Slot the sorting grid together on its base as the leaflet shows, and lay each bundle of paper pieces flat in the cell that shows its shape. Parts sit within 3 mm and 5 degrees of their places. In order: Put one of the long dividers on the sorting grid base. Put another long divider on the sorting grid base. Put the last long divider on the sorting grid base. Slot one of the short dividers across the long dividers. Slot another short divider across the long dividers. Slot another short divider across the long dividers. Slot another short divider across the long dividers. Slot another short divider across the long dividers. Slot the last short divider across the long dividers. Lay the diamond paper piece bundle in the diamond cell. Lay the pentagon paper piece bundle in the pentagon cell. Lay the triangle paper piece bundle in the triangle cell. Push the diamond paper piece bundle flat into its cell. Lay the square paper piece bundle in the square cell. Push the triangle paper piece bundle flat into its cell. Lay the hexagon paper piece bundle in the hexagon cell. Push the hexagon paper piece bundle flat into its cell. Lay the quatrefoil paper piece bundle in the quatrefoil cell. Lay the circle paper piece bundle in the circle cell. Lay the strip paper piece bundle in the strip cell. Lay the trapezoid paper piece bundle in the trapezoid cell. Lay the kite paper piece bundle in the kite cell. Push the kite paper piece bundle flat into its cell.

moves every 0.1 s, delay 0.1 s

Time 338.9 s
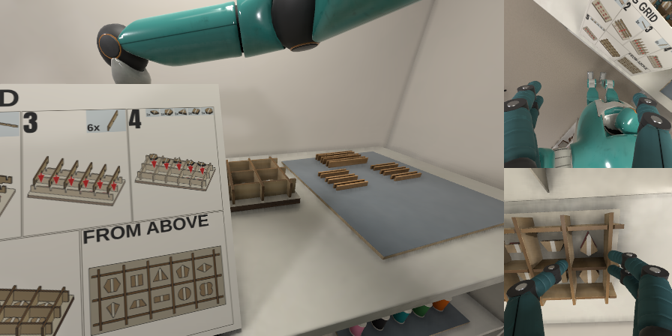C525 R444547340500600500402500481059t500461646i512537647m488537647e518478331 L431454239500600500569500572126t500575645i512426647m488426647e398431182 E454525

R499500506500518500500t500497500i500504500m500504500
R499500506500518500500t500494500i500506500m500506500e497497499
R499500506500518500500t500496500
R498499506501518500500t500494500i500506500m500506500
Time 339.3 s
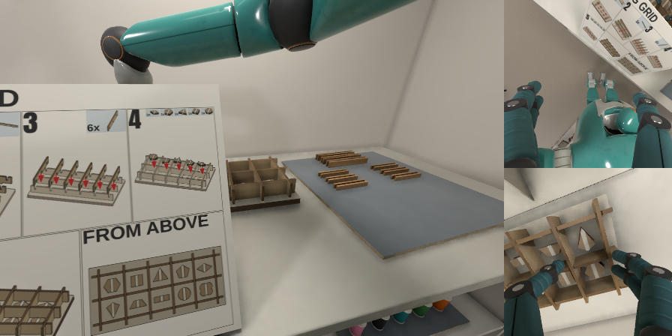C525 R443547343500600500400500509070t500456646i512543647m488543647e517478331 L431454239500600500569500572126t500575645i512426647m488426647e398431182 E454525

R498500505500517500500
R498499506500518500500t500494500i500506500m500506500
R499500506500518500500
R499500506500518500500t500494500i500506500m500506500
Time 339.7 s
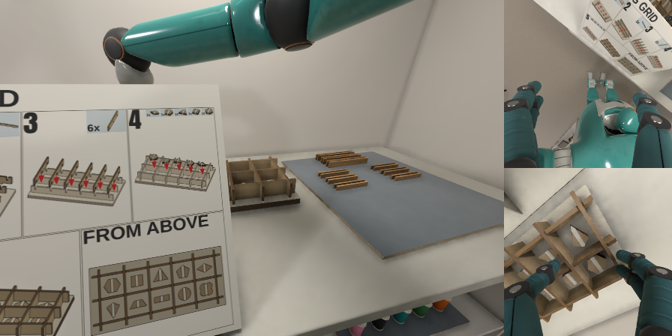C525 R443547345500600500407500536082t500450646i512549647m488549647e515478330 L431454239500600500569500572126t500575645i512426647m488426647e398431182 E454525

R499500505500518500500t500497500i500503500m500503500
R498499505500518500500t500495500i500506500m500506500
R498499505500517500500t500498500i500503500m500503500
R498499506501518500500t500494500i500506500m500506500
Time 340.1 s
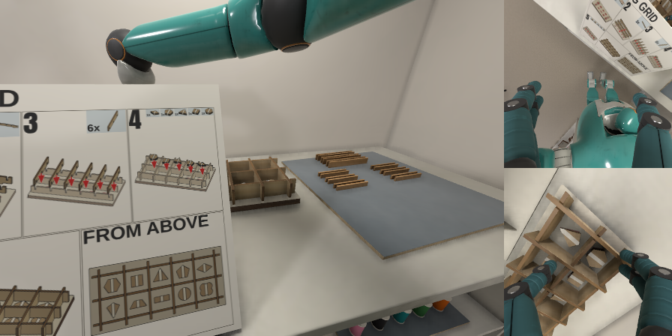C525 R442546347500600499420501559093t500445646i512554647m488554647e514478329 L431454239500600500569500572126t500575645i512426647m488426647e398431182 E454525

R498499506501518500500t500497500i500503500m500503500
R498499506500518500500t500494500i500506500m500506500
R498499506500518500500t500497500i500503500m500503500e496497499
R499500506500518500500t500494499i500506499m500506499e497497499
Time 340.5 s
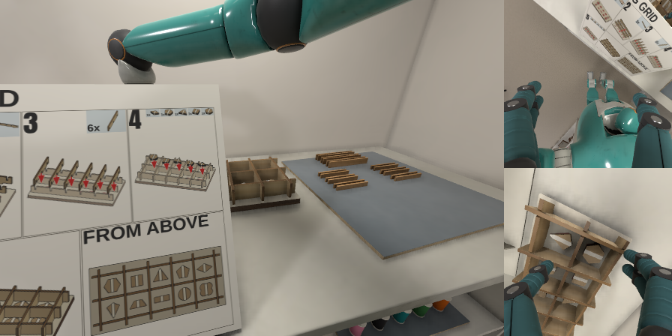C525 R441546350500600500439500579103t500439646i512560647m488560647e512479328 L431454239500600500569500572126t500575645i512426647m488426647e398431182 E454525

R499500506500517500500t500497499i500503499m500503499e498499499
R499500505500517500500t500494500i500507500m500507500e497500498
R499501505500517500500t500498500i500502500m500502500e496501497
R499499506500515500500t500495500i500505500m500505500
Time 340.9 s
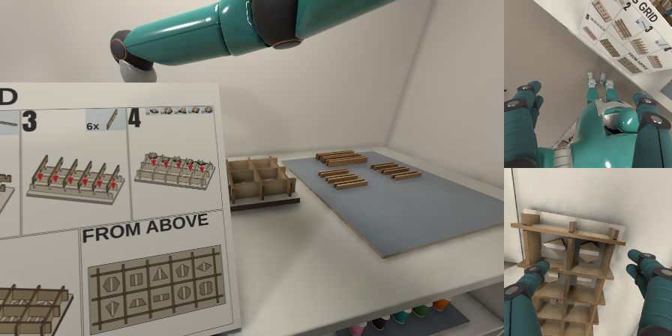C525 R441546353500600500465500594116t500433646i512566647m488566646e510478328 L431454239500600500569500572126t500575645i512426647m488426647e398431182 E454525

R499501505500513500500t500497500i500502500m500502500
R499506503500509500500t500495500i500505500m500505500
R499510502501505500500t500498500i500502500m500502500
R499514502t500496500i500504500m500504500
